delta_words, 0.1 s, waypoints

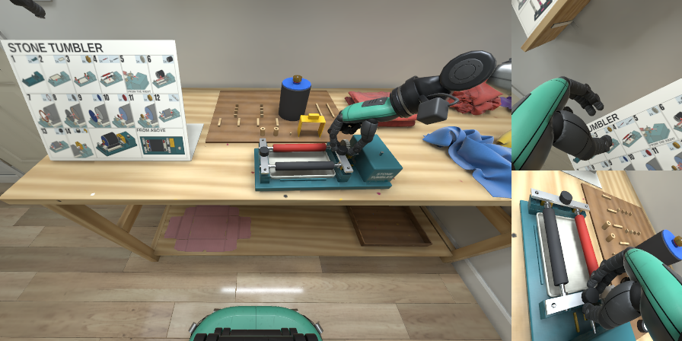R 219 291 326, -1 100 0, -79 -1 62, 20, tips 15 24 125, 24 60 126, 6 59 125, -10 40 66, -21 39 59. L -335 21 373, -9 87 48, 15 49 -86, 38, tips 15 -20 125, 24 -73 125, 6 -73 125, -10 -40 66, -21 -39 59. Base. Head 0 34. Camera 374, 0 76 65, 100 0 0

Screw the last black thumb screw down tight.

R down 1 tipaway 0 close 2t500501500i501501500m500497500r500500500l500500499 L away 1 tipaway 0 open 1t500500500i500500500m500500500r500500500l500500500 B500500500
